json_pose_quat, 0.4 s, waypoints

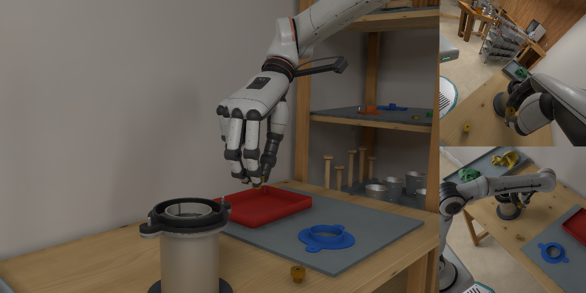R 581 3 205, -1 5 -100, -14 99 5, 17, tips 20 47 176, 34 85 178, 8 85 177, -14 61 79, -32 60 72. Base. Camera 27 574 404, 74 -64 -18, -65 -76 0
{"arm": {"position": [0.581, 0.003, 0.205], "rotation": [0.001, 0.071, -0.997, -0.026], "gripper": 0.017, "thumb": [0.020, 0.047, 0.176], "index": [0.034, 0.085, 0.178], "middle": [0.008, 0.085, 0.177], "ring": [-0.014, 0.061, 0.079], "little": [-0.032, 0.060, 0.072]}, "base": [0.000, 0.000, 0.000]}

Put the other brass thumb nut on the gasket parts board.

{"arm": {"position": [0.578, -0.044, 0.104], "rotation": [0.000, -0.030, -0.999, -0.021], "gripper": 0.002, "thumb": [0.023, 0.069, 0.169], "index": [0.032, 0.074, 0.175], "middle": [0.008, 0.074, 0.172], "ring": [-0.015, 0.062, 0.079], "little": [-0.031, 0.060, 0.072]}}
